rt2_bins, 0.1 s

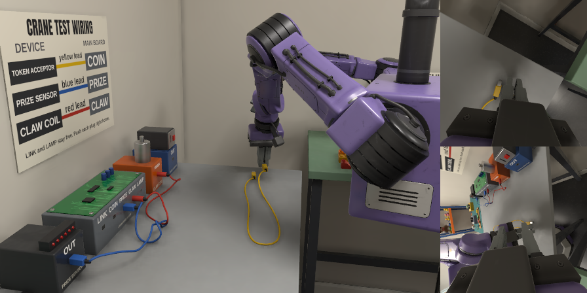R 486 -261 198, 18 75 -63, 24 -66 -71, 33. L 432 -191 44, 16 -29 -94, -85 -52 2, 7. Base. Camera 31 923 433, 42 -86 -28, -90 -44 0

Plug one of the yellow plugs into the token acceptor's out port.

0 129 132 123 128 128 128 166 136 135 131 116 131 154 255 128 128 128
